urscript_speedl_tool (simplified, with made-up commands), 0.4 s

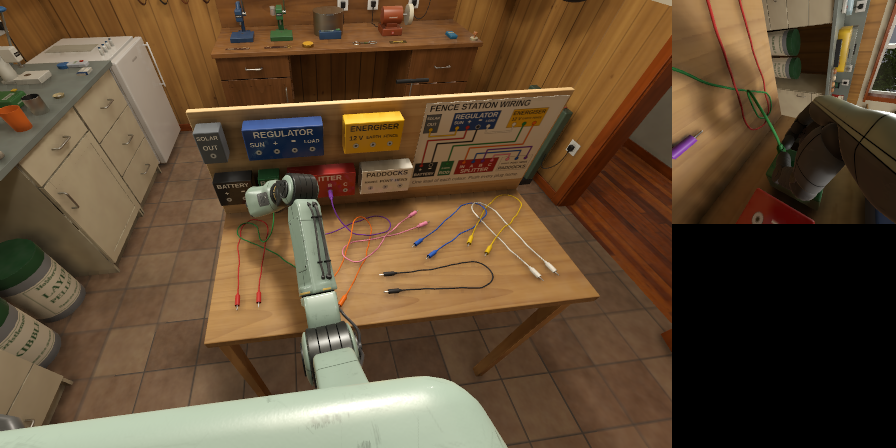R -191 631 650, 3 65 76, -98 18 -12, 0, tips 22 42 129, 24 68 131, 8 53 77, -14 51 69. Base. Head 83 48. Camera 742, 0 74 67, 100 0 0

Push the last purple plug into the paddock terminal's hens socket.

speedl(in_tool([-0.006, 0.001, 0.007, 0.00, 0.00, 0.00]), a=5)
rq_move(255)
set_thumb([0.000, 0.000, 0.000])
set_index([0.000, -0.002, 0.000])
set_middle([0.000, 0.000, 0.003])
set_ring([0.000, -0.001, 0.005])
set_base([0.000, 0.000, 0.000])
set_head([0.00, 0.00])
